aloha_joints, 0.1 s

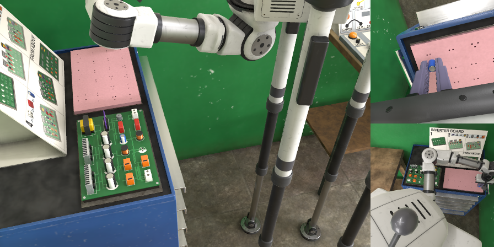R joints -33 108 88 113 -107 -84 -99, 644 -192 1033, 0 0 -100, -32 95 0, 13. Torso joints 689. Base. Camera 308 914 1732, 8 -71 -70, -100 -10 -2
[-0.573, 1.883, 1.544, 1.974, -1.870, -1.473, -1.720, 0.11, 0.689, 0.000, 0.000, 0.000]

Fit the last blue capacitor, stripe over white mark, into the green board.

[-0.645, 1.885, 1.512, 2.023, -1.883, -1.487, -1.705, 0.00, 0.689, 0.000, 0.000, 0.000]
